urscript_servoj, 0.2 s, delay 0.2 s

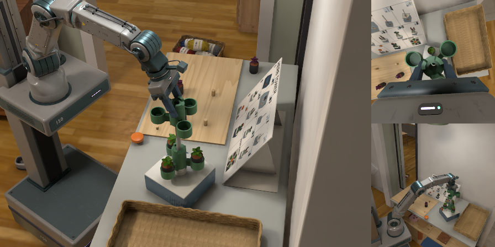R joints 19 30 26 71 -9 60 -12, 705 -3 366, 36 10 -93, 29 -96 0, 47. Torso joints 505. Camera 1448 -886 1399, -45 56 -69, 80 60 -3
servoj([0.3242, 0.5260, 0.4520, 1.2373, -0.1489, 1.0503, -0.2114])
rq_move(147)
set_torso([0.505])

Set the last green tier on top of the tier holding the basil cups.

servoj([0.3313, 0.5305, 0.4509, 1.2828, -0.1476, 1.0017, -0.2210])
rq_move(167)
